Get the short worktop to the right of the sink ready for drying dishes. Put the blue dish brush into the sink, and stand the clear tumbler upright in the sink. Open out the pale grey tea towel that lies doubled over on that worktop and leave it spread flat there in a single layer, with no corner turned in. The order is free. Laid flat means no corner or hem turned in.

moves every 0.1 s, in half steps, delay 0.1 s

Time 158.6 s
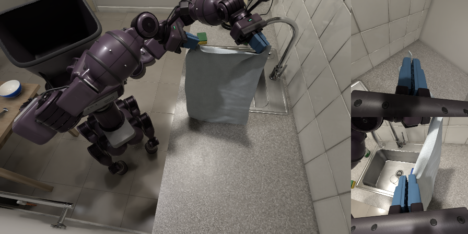C557 R513599393584550521523503403002e413604329 L566598378549530418414500449002e508623485

R502482516 L506482517
R499502494500502500500 L501502494
R495516474502510504500 L497518474502500502500
R492532451505518505500 L492536453507502505500
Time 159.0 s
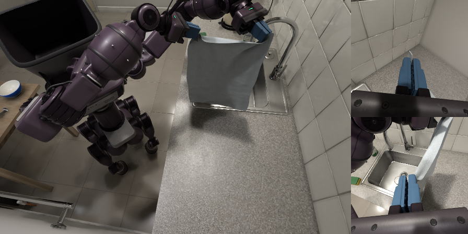C557 R514594397584547526530501404002e414604332 L567593382550526417415500448002e506622487

R489546433505524507500 L490548437511502507500
R488556425507528509500 L488558427513502506500
R486562423507530511500 L486564425513502506500
R486568421507534511500 L484570427513502506500
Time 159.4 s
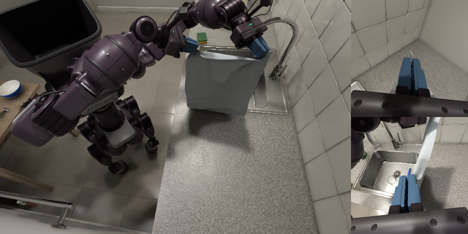C557 R512603385585550515514505401002e411605324 L565602371548534419414500449002e513626480

R484574421507534511500 L484576427513502506500
R484580423508534513500 L484580427515502506500
R484580423508534513500 L485582429515502506500e538548435
R482580426508536513500 L483582430515502508500e532542435
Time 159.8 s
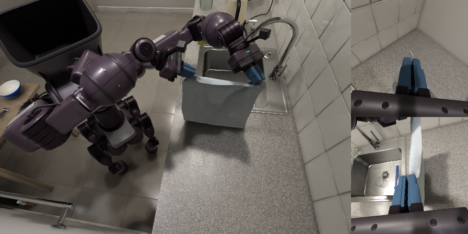C557 R509618369582557498490511401002e406608315 L562617356545543422413501451002e524637467

R480580426507536511500e484512472 L483580432513502508500
R482580426507536511500 L483582432513502508500
R484580423507534511500 L485584431515502506500
R482580426510534513500 L483582432515502506500
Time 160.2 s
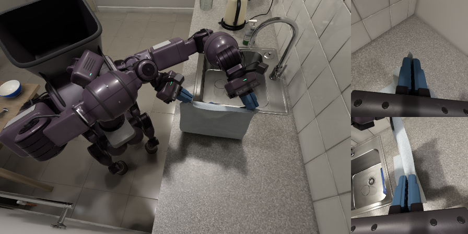C557 R505634353575564481464515408002e403611309 L559634341541553426412501452002e530646454

R480580426510536513500 L483582430515502508500
R480582426507536511500 L483582432513502508500
R481580428507536511500 L485582433513502508500
R480580426507534511500 L483580432513502506500
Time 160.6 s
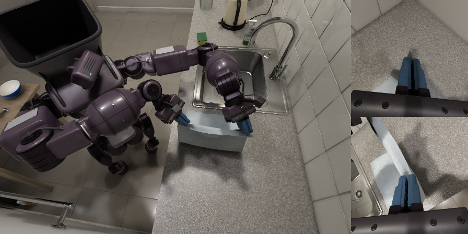C557 R502651338563571468441516421002e402617303 L555651327537563432411501454002e533655439

R480580426507534511500 L483580430515502506500e499530428
R481582428508536513500 L483582432515502506500
R481582428508536513500e500532484 L485582433515502506500
R481578430507534511500 L483582434513502508500
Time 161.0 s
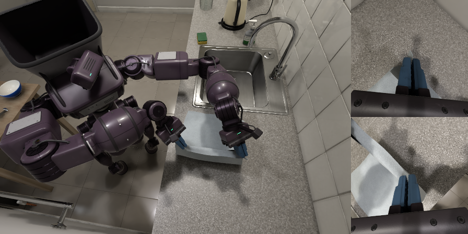C557 R498667323548577458422514439002e402624299 L552667313532571438411501455002e533662424

R479578428507534511500 L483580432513500508500
R479580428509536511500 L483580432515500506500
R481580428509536511500 L483582432515502506500
R479576430507534511500 L483578434513502506500
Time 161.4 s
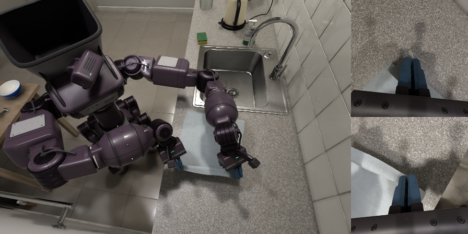C557 R493684308530583453409511461002e402632295 L549684299527579445410501456002e530669409

R479568434506532511500 L486568437511502507500
R482556442505526509500 L486554441511502505500
R485544447505524507500 L487544447511502505500
R485536447505522505500 L487536449509500505500
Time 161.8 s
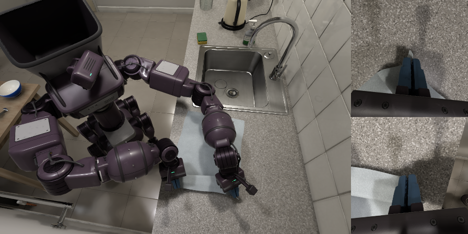C557 R490698294513587452402505482002e403640293 L546698286523585452409500458002e523674393

R487532449505520505500 L488532451508500503500
R488526455505516505500 L490526457506500503500
R492518467502512504500 L492520467504500501500
R494510483500508502500 L496510484502500502500
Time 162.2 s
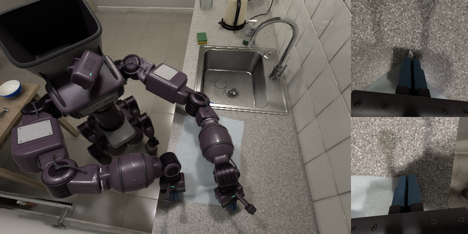C557 R487704284503589455400501497002e403645292 L543705276520588458409500458002e516674380

R497504494
hold
hold
hold
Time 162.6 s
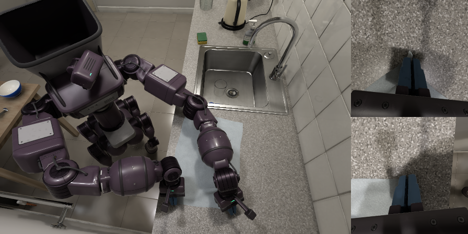C557 R486706282500589455400500500002e403646292 L543707274519589458409500458002e513674377

hold
L502500500
hold
L502500500
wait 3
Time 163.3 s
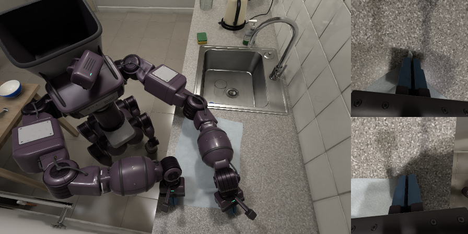C557 R486706282500589455400500500002e403646292 L543707274519589458409500458002e513674377

R500500500500500500536 L500500500500500500536
hold
hold
hold
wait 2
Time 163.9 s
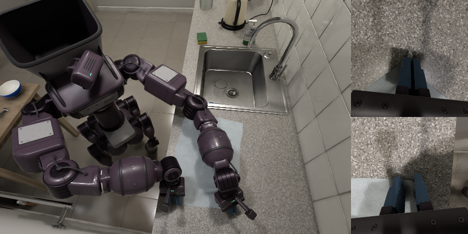C557 R486706282500589455400500500026e403646292 L543707274519589458409500458002e513674377

hold
hold
hold
hold
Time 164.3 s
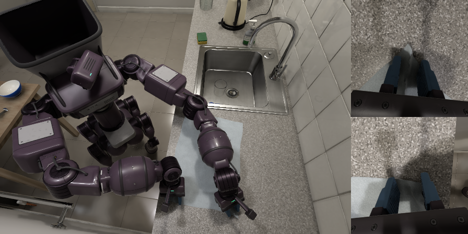C557 R486706282500589455400500500038e403646292 L543707274519589458409500458037e513674377

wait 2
R500490500 L500490500
R500470500 L500470500
R499448510 L500446512e514470514
R496432531 L498430534
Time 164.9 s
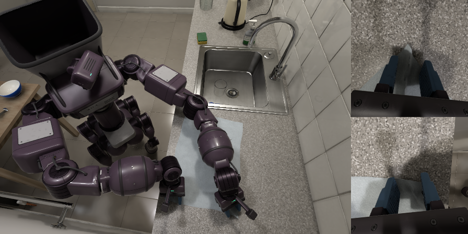C557 R486703282500589455400500500038e403645292 L543704274519589458409500458038e514673377

R494434559 L502434564
R491450584 L501450587
R489466598 L501464601
R487468603e513464523 L502466605
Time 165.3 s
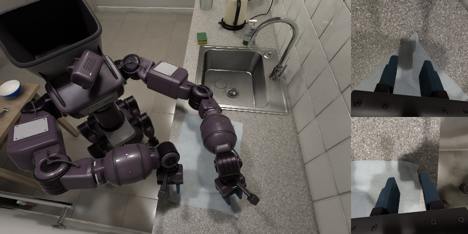C557 R485691293501589455400501500038e402637294 L543691285519589458409500458038e522668389

R487466601 L502466605
R486466597 L501466601
R490476578 L501476583e522482580
R495486553 L501484556
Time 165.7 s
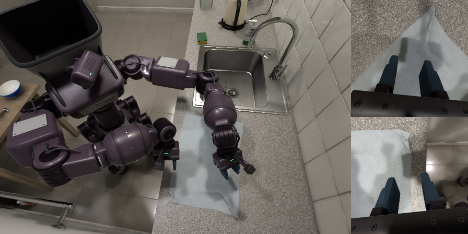C557 R482684313501589454400501500038e405631298 L543684306520589458409500458038e530667409

R496492529 L500490530
L500496512
R500498502
L500500500
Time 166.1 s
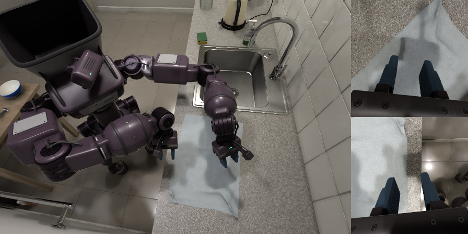C557 R481682321500589454400500500038e406629301 L543682314519589458409500458038e532665417

hold
hold
hold
L500500498
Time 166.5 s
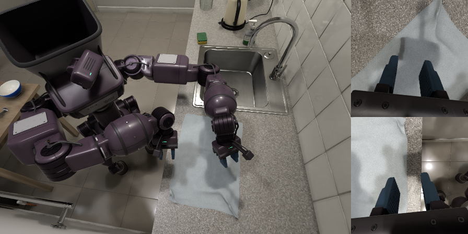C557 R481682321500589455400500500038e406629301 L543682314519589458409500458038e532665417

R500500498
hold
hold
hold
R498504486504498503500 L504506487
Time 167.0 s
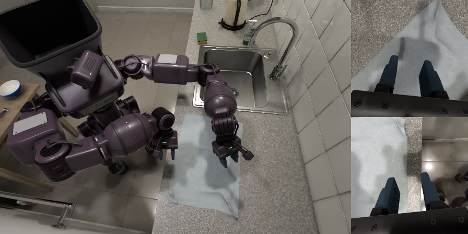C557 R481682321500589455400500500038e406629301 L543682314519589458409500458038e532665417

R496508470507494509500 L508510471
R493514442512490517500 L516516450502500498500
R490516425515486524500 L520520435
R487518413518484528500 L525524426501500496500
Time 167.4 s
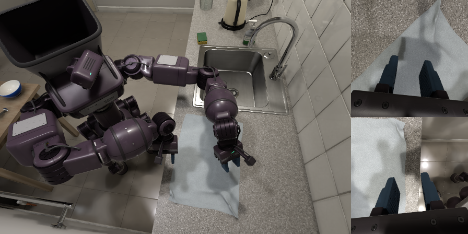C557 R480683315496591459400494496038e405631298 L545683309519589459409501458038e531666411

R486518411518484528500 L526526420501500496500
R488520409520484528500 L528526422501500496500
R488518409520484530500 L524528424501500496500
R486520411518484530500 L524530434
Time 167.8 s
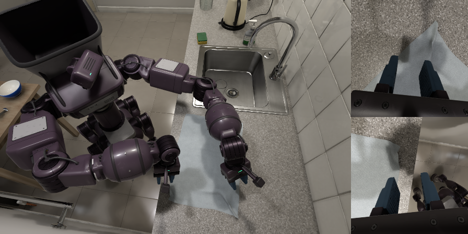C557 R478687297482594470404476483038e402636294 L550689293521589460409503459038e525667395

R487522419516484526500 L521532443499500496500
R490534439512488519500 L517536457
R495542464507494511500 L512536468
R498546486 L509536479
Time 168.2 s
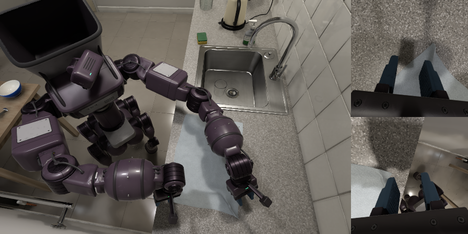C557 R476692281468592479412463469038e405643295 L554695281523589460409505459038e517668381

R499540496 L508530485
R500526500 L503518492
hold
L502500500
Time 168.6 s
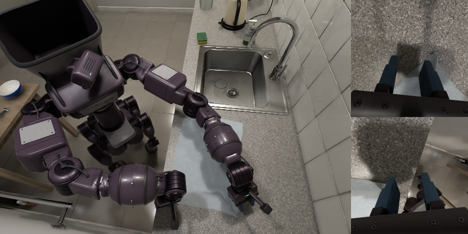C557 R475700279466592480413461468038e406647294 L555701278523589460409505459038e514670377

R500500500
hold
R500502500 L500502500
hold
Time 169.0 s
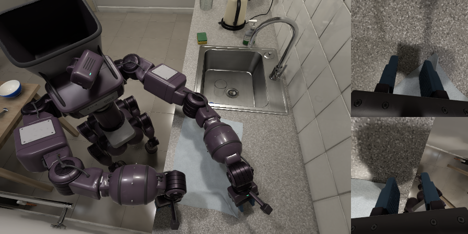C557 R475700279466592480413461468038e406648295 L556701278523589460409505459038e513670377

hold
L500500500
hold
L500502500
